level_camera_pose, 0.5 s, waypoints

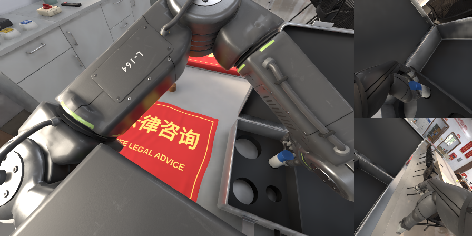R 535 208 -42, 0 100 0, 50 0 87, 81, tips 13 -10 103, 18 89 104, 3 89 105, -11 90 102, -24 88 86. L 296 363 127, -2 100 2, -62 0 -79, 20, tips 13 -21 104, 20 -51 105, 5 -56 105, -9 -35 47, -18 -34 43. Base. Head 30 55. Camera 1239, 0 82 57, 100 0 0
R634552240500600500550500587081t500500500i500500500m500500500r500500500l500500500 L574591282498600502438500421020t500500500i500500500m500500500r500500500l500500500 B500500500 E500500

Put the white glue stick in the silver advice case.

L574594282498600501438500421005t501484495i499506498m500511496r501501500l500499500 E499500
